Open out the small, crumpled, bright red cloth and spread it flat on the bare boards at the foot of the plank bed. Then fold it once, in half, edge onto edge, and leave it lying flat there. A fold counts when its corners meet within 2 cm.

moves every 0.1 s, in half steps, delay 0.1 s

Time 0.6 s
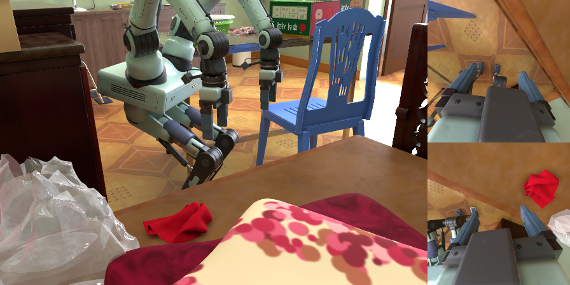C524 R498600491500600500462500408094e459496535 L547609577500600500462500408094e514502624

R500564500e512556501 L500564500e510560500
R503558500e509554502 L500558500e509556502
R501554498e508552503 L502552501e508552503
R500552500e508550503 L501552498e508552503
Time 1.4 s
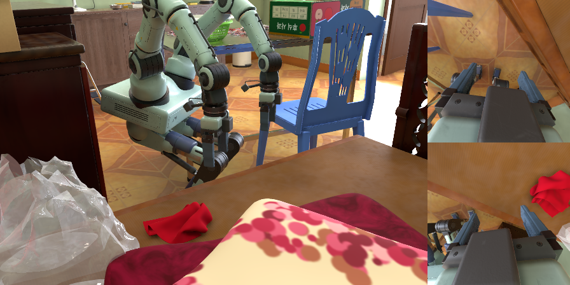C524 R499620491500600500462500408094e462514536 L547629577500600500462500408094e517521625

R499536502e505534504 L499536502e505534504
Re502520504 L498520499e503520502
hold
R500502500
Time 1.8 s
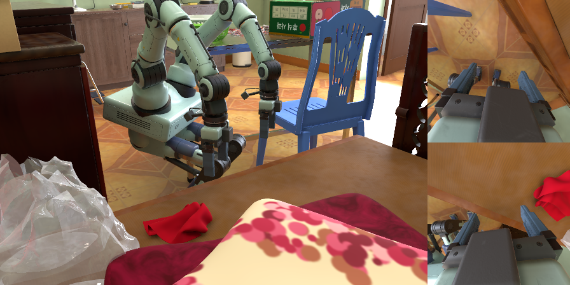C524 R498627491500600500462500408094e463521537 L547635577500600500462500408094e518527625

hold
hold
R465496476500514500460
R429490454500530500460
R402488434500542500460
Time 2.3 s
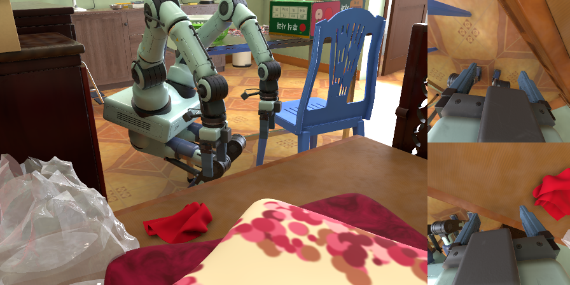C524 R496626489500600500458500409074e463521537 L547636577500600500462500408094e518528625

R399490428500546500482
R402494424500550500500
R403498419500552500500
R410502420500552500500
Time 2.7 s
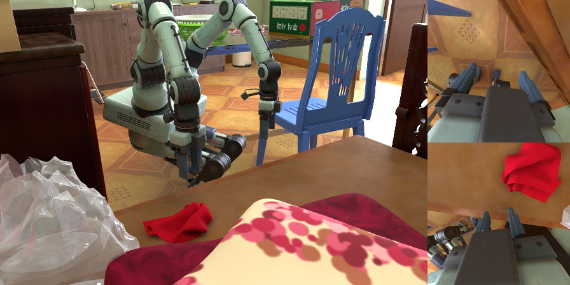C524 R476625475500600500432500427040e457522533 L547636577500600500462500408094e518528625

R418510420500550500500
R428526423500546500500
R436540426500544500500
R445554431500542500500
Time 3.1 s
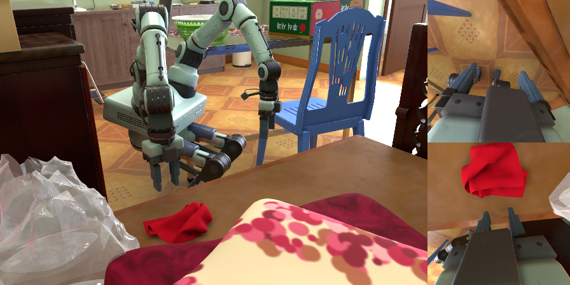C524 R464627463500600501415500447040e456528528 L547636577500600500462500408094e518528625

R451558435499540502500
R465544456499528502500
hold
R498506493498504499500
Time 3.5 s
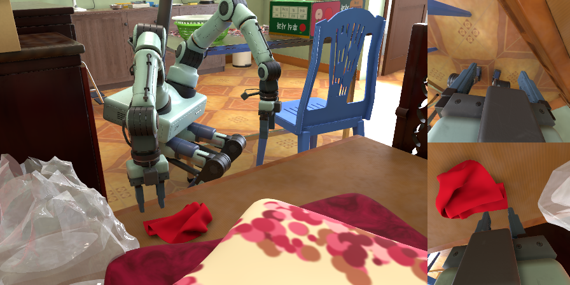C524 R456636454500600501406500466040e454540519 L547636577500600500462500408094e518528625

R500500500
hold
R500504500
R500528503
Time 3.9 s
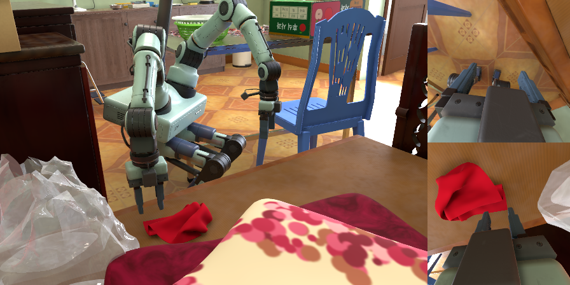C524 R456636453500600500406500467040e454541519 L547636577500600500462500408094e518528625

R501556506
R500564507
R499552504
R499536502
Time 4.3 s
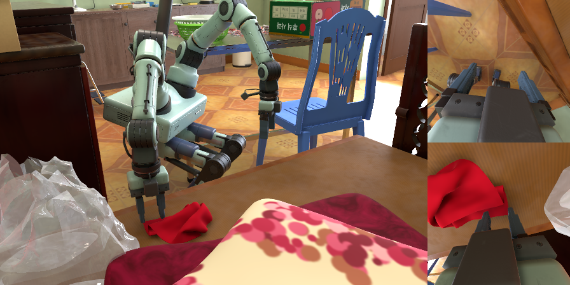C524 R456644454500600500406500466040e454545517 L547636577500600500462500408094e518528625

R500524500
R500514500
R500512500
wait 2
R500510500
R500510500500500500490
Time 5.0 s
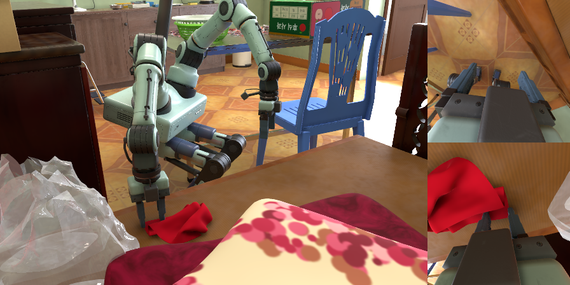C524 R456647454500600500406500466040e454547516 L547636577500600500462500408094e518528625

R500508500500500500490
R500508500500500500490
R499508502500500500490
R499508502500500500490
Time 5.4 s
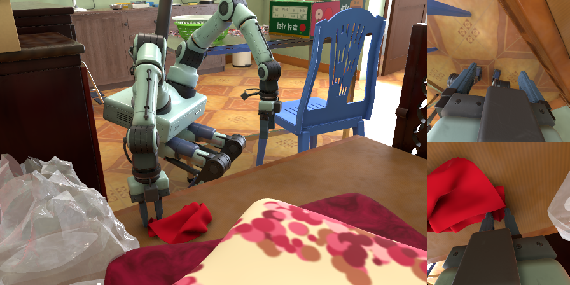C524 R456647454500600500406500466021e454547516 L547636577500600500462500408094e518528625

R499508502500500500490
R499508502502500501491
R500508503502500501494
hold
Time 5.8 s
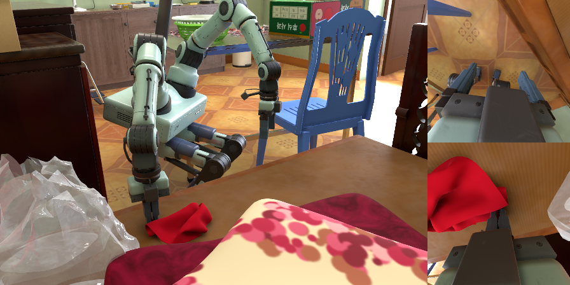C524 R456647454500600500406500466004e454547516 L547636577500600500462500408094e518528625

R499508502
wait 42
R503470502 L497484500494506495461
R509432504 L496468499487510490500
R515396506 L493454500481516486500
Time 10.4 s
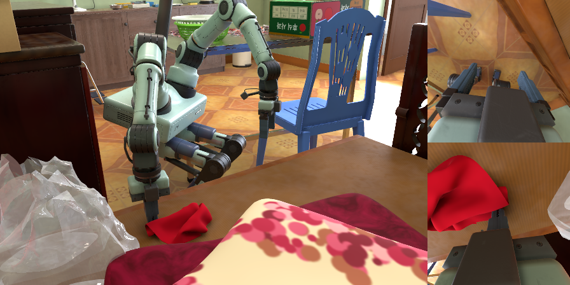C524 R456645454500600500406500466003e454546517 L547635577501600498460499408077e518527625

R522382511500498500500 L492452497478518483500
R531380519500490500500 L490452493474520481500
R541378526500478500500 L490450490471522478500
R550380533500464500500 L488452489469524474500
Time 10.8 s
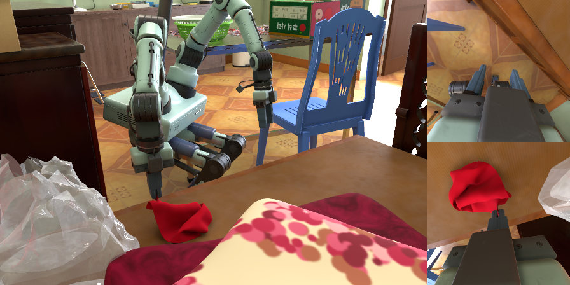C524 R460625456500600500407500463003e455535523 L546626576510598484450491414055e514519633

R558384539500452500500 L486454485471524473500
R565388544500440500500 L485456484471524473500
R570392550500434500500 L486458482472522471500
R573398556502430501500 L486462482472522471500
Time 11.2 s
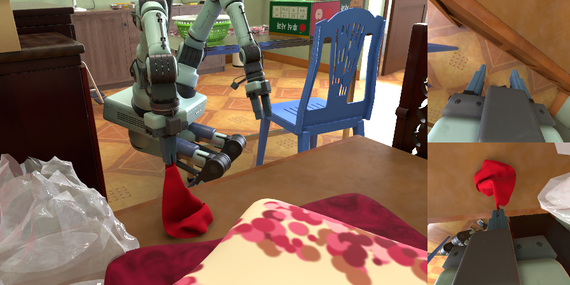C524 R471605463500600499422500438003e455523531 L544618573522591464436485424055e508511640

R578404559502426501500 L484464481472520471500
R581410559502426501500 L486466482473520472500
R586414562500426500500 L487464480475518473500
R588418566500428500500 L489466482477516475500
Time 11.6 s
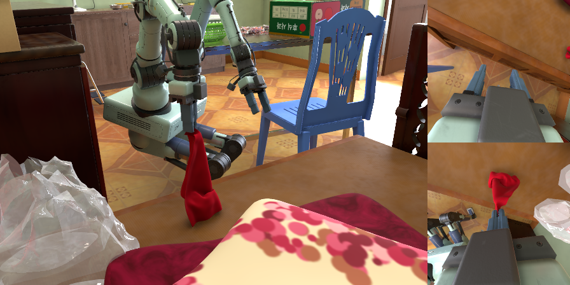C524 R484588473500600500455500410003e455516540 L541612570530579446425485435055e497506639

R591422569500428497500 L489468484477514475500
R592426570500430497500 L489470484479512474500
R591430572498430499500 L491472486481512476500
R594434574497430498500 L491472486481510476500
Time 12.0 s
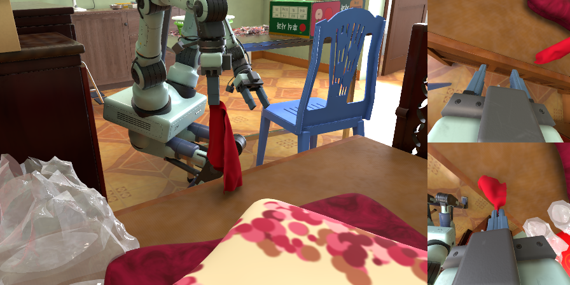C524 R500575484501600499497499400003e456512545 L539606567536566434418488444055e488506635

R595436577497430498495 L490474487481510478500
R596442578495430496500 L490476487483510480500e486506485
R598446579494430498500 L491478486484508481500e500504493
R600450580494430498500 L492482487483508482500e508504493
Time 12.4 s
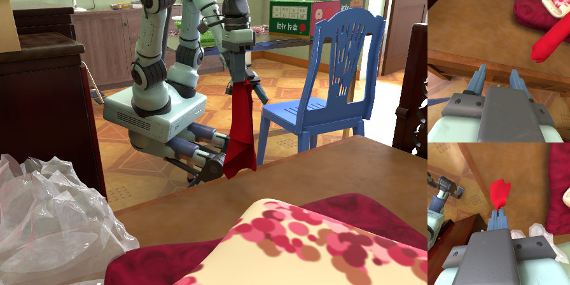C524 R517564497503600497538497408002e458511548 L537602565539553425413493450055e482506631

R600454583494430498500 L491482488485506484500e506506492
R602460584494432498500 L491484488486506485500
R603464586492432497500 L491484488486506485500
R603470586491430498500 L493488490487506488500
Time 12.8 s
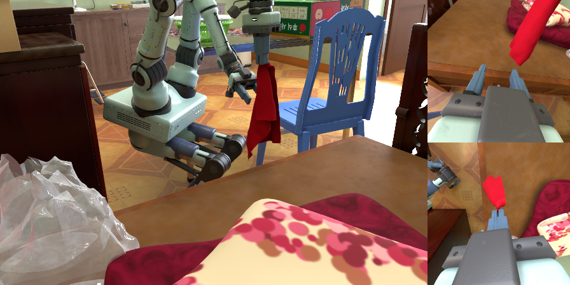C524 R534556511505600495572493431002e465513548 L536599563541542419411498454055e483507630

R597476581491434498500 L494490491487504490500
R568486559494454498500
R535494529 L498496496497502498500
R510498507
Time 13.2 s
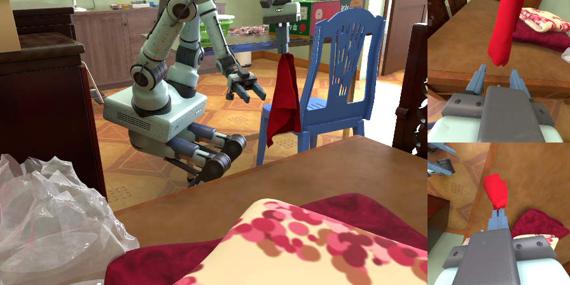C524 R550552523508599493591490461002e477517551 L535597562541535416410500456055e482509627

R502500501500498500500
R500500500
hold
hold
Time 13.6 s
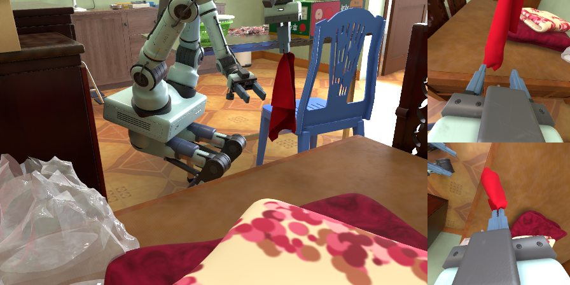C524 R550552524508599493592490462002e478518551 L535597562541535415410500457055e482509627

hold
R500500500
hold
hold
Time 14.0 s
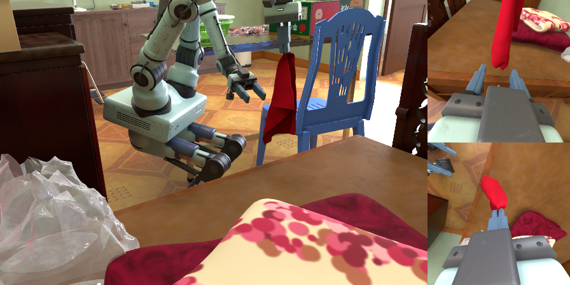C524 R550552524508599493592490462002e478518551 L535597562540535415410500457055e482509627

hold
hold
hold
hold
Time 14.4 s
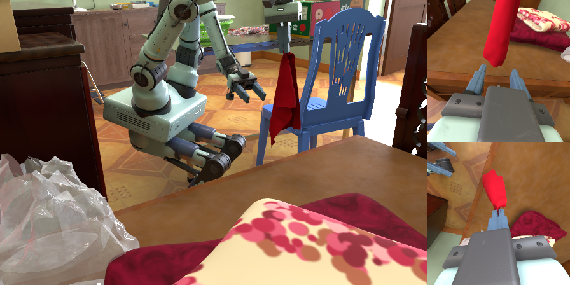C524 R550552524508599493592490462002e478518551 L535597562540535415410500457055e482509627

hold
hold
hold
hold
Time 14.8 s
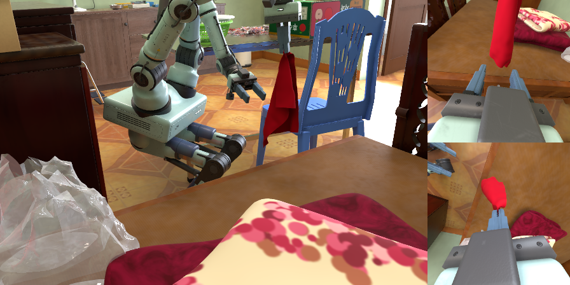C524 R550552524508599493592490462002e478518551 L535597562540535415410500457055e482509627

hold
hold
hold
hold
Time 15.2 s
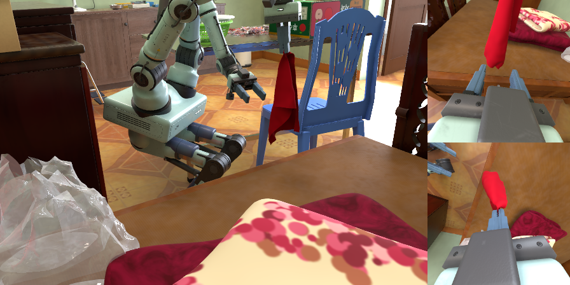C524 R550552524508599493592490462002e478518551 L535597562540535415410500457055e482509627

hold
hold
hold
hold
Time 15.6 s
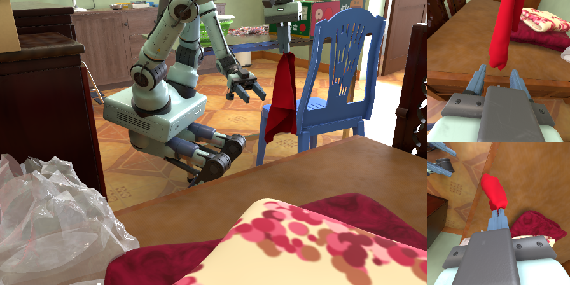C524 R550552524508599493592490462002e478518551 L535597562540535415410500457055e482509627

hold
hold
hold
hold
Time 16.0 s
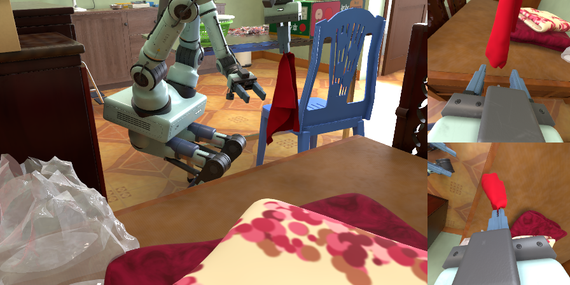C524 R550552524508599493592490462002e478518551 L535597562540535415410500457055e482509627

hold
hold
hold
hold
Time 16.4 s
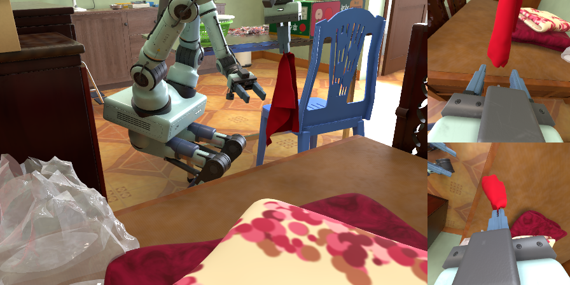C524 R550552524508599493592490462002e478518551 L535597562540535415410500457055e482509627

hold
hold
hold
hold
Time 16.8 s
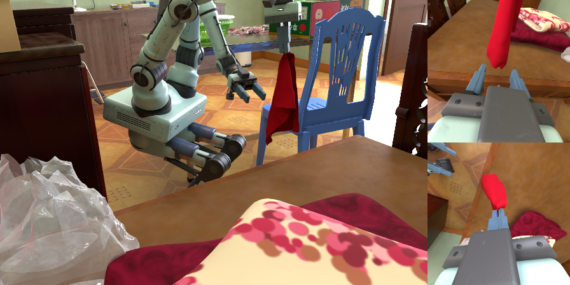C524 R550552524508599493592490462002e478518551 L535597562540535415410500457055e482509627

hold
hold
hold
hold
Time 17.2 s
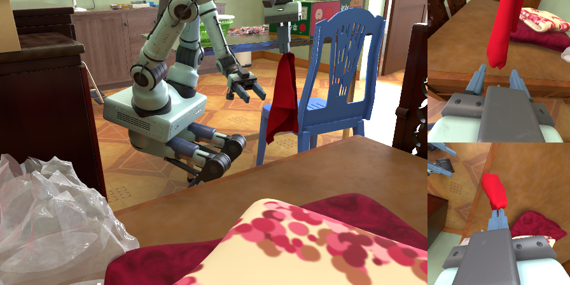C524 R550552524508599493592490462002e478518551 L535597562540535415410500457055e482509627

hold
hold
hold
hold
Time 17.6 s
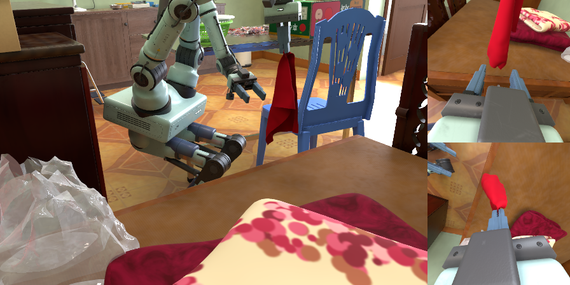C524 R550552524508599493592490462002e478518551 L535597562540535415410500457055e482509627

hold
hold
hold
hold
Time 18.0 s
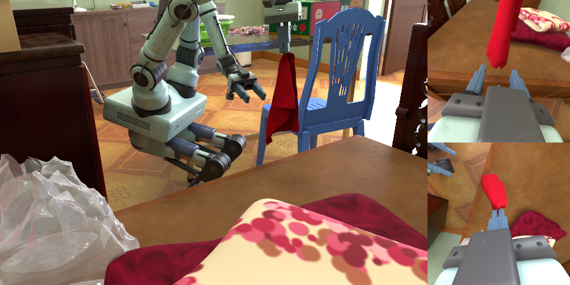C524 R550552524508599493592490462002e478518551 L535597562540535415410500457055e482509627

hold
hold
hold
hold
R505502504502532497500 L506500499500496500483
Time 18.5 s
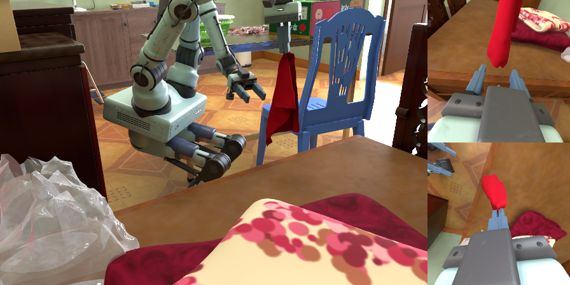C524 R550552524508599493592490462002e478518551 L535597562540535415410500457055e482509627

R508506509506564495500 L508500499502494501500
R512508514508590493500 L512500497503492502500
R512508517510596493500 L514500498503492502500e504496508
R512508517510598493500 L514498498503490502500e509494512
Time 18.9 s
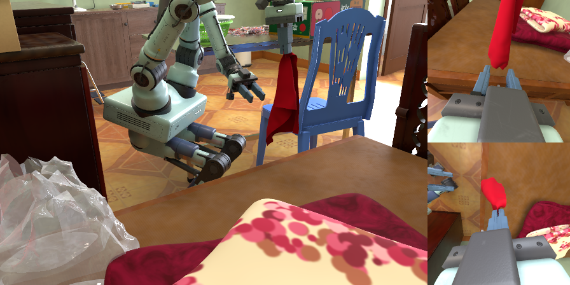C524 R552553525509599493572489431002e479517551 L536597561543536417411500454038e482509627

R514508515510598493500 L514500498503490502500e510494513
R514508515510598493500 L514498498503490502500e502496507
R514508515510598493500 L516500499503492502500
R512508514510598493500 L513500500503492502500
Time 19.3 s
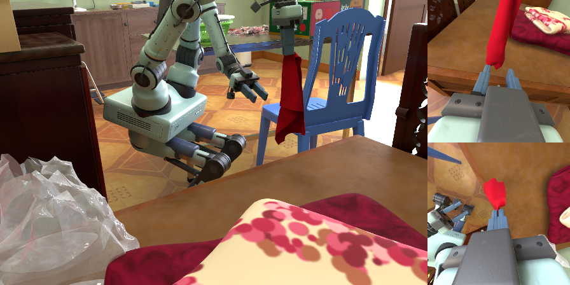C524 R554554528509599494522492403002e480518553 L539597561547538420414499449038e483508629

R512508514509598494500 L514500498503490502500
R512508514509598494500 L514500498503490502500
R514508515510598493500 L514500498502490501500e499500502
R514508515510598493500 L514500498502490501500e505500504
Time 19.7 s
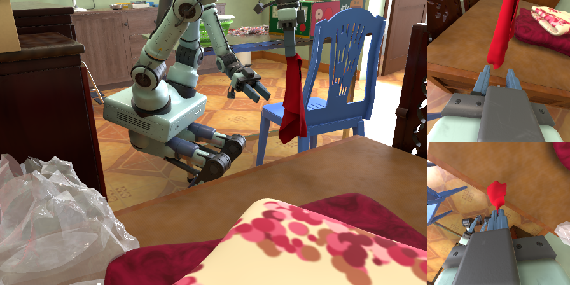C524 R556556530509599494464498407002e481518554 L541597561551540424417499444038e482508628

R514508515510598493500 L514500498502490501500e506498505
R512506517510598493500 L514500498502490501500
R512506514510598493500 L514500498502490501500
R512508514510598493500 L513500500502490501500
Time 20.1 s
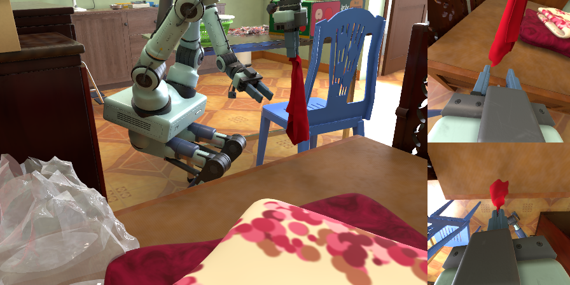C524 R558557533510599494419505442002e483518556 L543597560555541427421499439038e483508629

R512510514511598496500 L514498498502492501500e498500499
R512508517511598496500 L516498499502490501500e504500501
R512508517512598494500 L516500499502490501500e507500500
R514508515510598493500 L514500498502490501500e504500498
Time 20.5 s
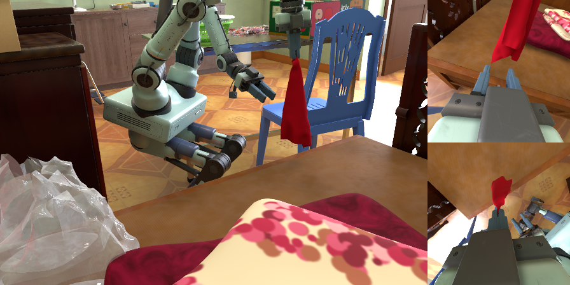C524 R561558536510599495401510497002e484518557 L546597560559542431424499435038e482509628

R512508514510598493500 L512500497502490501500e502502497
R512508514511598496500 L514500498502490501500e501502496
R512508514512598494500 L514500498502490501500e501504496
R514508515512598494500 L514500498502492501500
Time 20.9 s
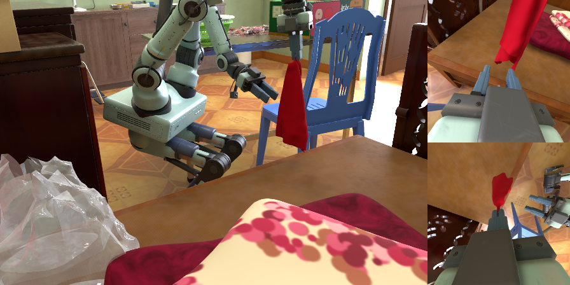C524 R563560538511599495416512553002e485518559 L548597560563543435428499430038e483509628

R514508515512598494500 L514500498501492498500
R514508515511598496500 L513500500501490498500
R512506514511592496500 L513500500500490500500e493506490
R507504510508566496500 L508498499e498502496
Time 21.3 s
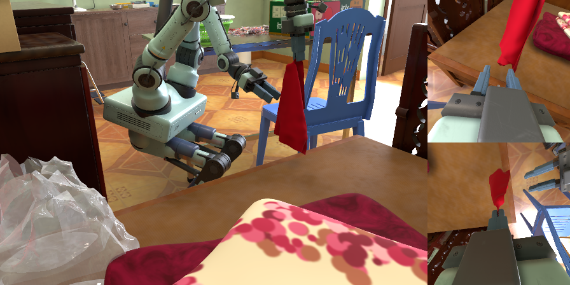C524 R565561541511599495460509591002e487518561 L551597559566544439432500427038e482510626

Le504500501
hold
R500500500500502500500
hold
